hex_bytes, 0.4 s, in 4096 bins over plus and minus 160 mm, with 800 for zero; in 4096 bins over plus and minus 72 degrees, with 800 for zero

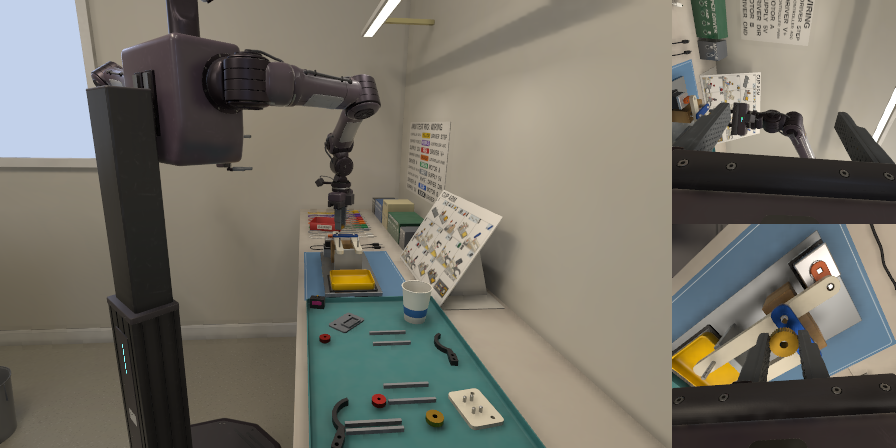R 21 339 1257, 0 100 0, 42 0 91, 28. L -335 108 1447, 100 0 4, 0 -100 0, 110. Base. Camera 1349, 0 26 97, 100 -2 0

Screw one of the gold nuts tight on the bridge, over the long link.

88181887A800800800CBB800800800800800800000800800800
